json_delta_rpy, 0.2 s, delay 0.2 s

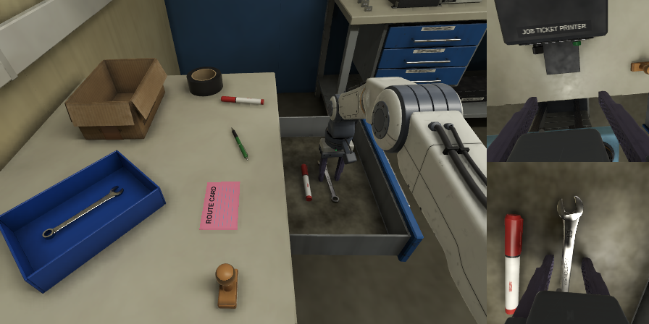R 301 -765 712, 0 0 -100, -100 -6 0, 36. L 591 -119 1162, 0 0 -100, 0 -100 0, 80. Camera 503 -180 1348, 6 -72 -70, -100 -4 -5

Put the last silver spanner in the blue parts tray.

{"right": {"grip": 0.39}}
